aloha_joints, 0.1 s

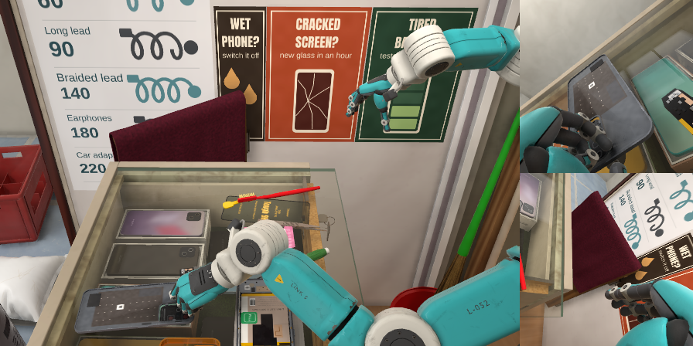R joints 114 14 -89 85 -106 85 -109, 409 15 1103, 0 0 -100, 100 0 0, 63, tips 10 -8 81, 14 69 82, 3 70 83, -8 70 80, -19 69 68. L joints 37 49 -6 77 23 -75 57, 415 408 953, 25 -8 -97, -50 -87 -5, 5, tips 11 -20 72, 12 -41 73, 5 -29 49, -6 -27 43, -14 -26 39. Torso joints 384. Camera 14 676 1519, 58 -58 -58, -71 -71 0
[0.650, 0.861, -0.099, 1.352, 0.398, -1.315, 0.999, 0.08, 0.011, -0.020, 0.072, 0.012, -0.041, 0.073, 0.005, -0.029, 0.049, -0.006, -0.027, 0.043, -0.014, -0.026, 0.039, 1.993, 0.245, -1.557, 1.480, -1.854, 1.487, -1.897, 1.00, 0.010, -0.008, 0.081, 0.014, 0.069, 0.082, 0.003, 0.070, 0.083, -0.008, 0.070, 0.080, -0.019, 0.069, 0.068, 0.384]

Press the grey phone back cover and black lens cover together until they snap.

[0.650, 0.861, -0.099, 1.351, 0.398, -1.315, 0.999, 0.00, 0.011, -0.025, 0.072, 0.012, -0.036, 0.073, 0.005, -0.029, 0.049, -0.006, -0.027, 0.043, -0.014, -0.026, 0.038, 1.993, 0.245, -1.557, 1.480, -1.854, 1.487, -1.897, 1.00, 0.010, -0.008, 0.081, 0.014, 0.069, 0.082, 0.003, 0.070, 0.083, -0.008, 0.070, 0.080, -0.019, 0.069, 0.068, 0.384]
